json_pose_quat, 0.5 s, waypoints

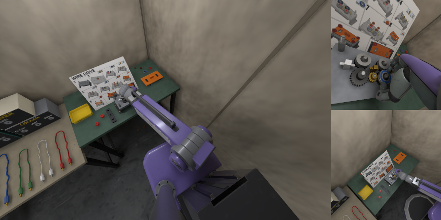R 646 126 84, 0 0 -100, 93 -36 0, 16, tips 17 22 105, 17 73 104, 7 33 70, -7 28 65, -17 31 57. Base. Camera 15 141 826, 45 -23 -86, -46 -89 0
{"arm": {"position": [0.646, 0.126, 0.084], "rotation": [0.001, 0.824, 0.566, -0.001], "gripper": 0.016, "thumb": [0.017, 0.022, 0.105], "index": [0.017, 0.073, 0.104], "middle": [0.007, 0.033, 0.070], "ring": [-0.007, 0.028, 0.065], "little": [-0.017, 0.031, 0.057]}, "base": [0.000, 0.000, 0.000]}

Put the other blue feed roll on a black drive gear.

{"arm": {"position": [0.687, 0.063, 0.119], "rotation": [0.001, 0.824, 0.567, -0.002], "gripper": 0.025, "thumb": [0.016, 0.017, 0.107], "index": [0.016, 0.079, 0.105], "middle": [0.007, 0.036, 0.084], "ring": [-0.008, 0.029, 0.074], "little": [-0.018, 0.032, 0.066]}}
